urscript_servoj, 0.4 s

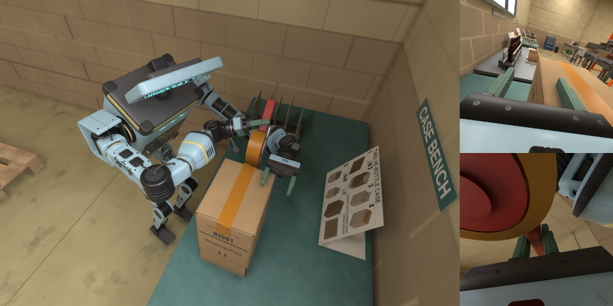R joints 126 12 -89 111 -10 -63 -139, 550 134 432, 79 57 24, -16 57 -81, 22. L joints 99 4 -31 56 102 -56 -55, 709 -50 353, 25 -97 -2, -97 -25 2, 80. Torso joints 354. Base. Camera 881 -594 1070, -39 58 -72, 81 59 4
servoj([2.1998, 0.2122, -1.5492, 1.9311, -0.1727, -1.1069, -2.4321]) # right
rq_move(203) # right
servoj([1.7212, 0.0664, -0.5330, 0.9808, 1.7747, -0.9704, -0.9662]) # left
rq_move(69) # left
set_torso([0.354])
set_base([0.000, 0.000, 0.0000])

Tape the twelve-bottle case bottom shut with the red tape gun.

servoj([2.1414, 0.2916, -1.4386, 1.9651, -0.2142, -1.1030, -2.2963]) # right
rq_move(255) # right
servoj([1.7186, 0.0683, -0.5427, 0.9723, 1.7628, -0.9782, -0.9870]) # left
set_base([0.000, 0.000, 0.0001])
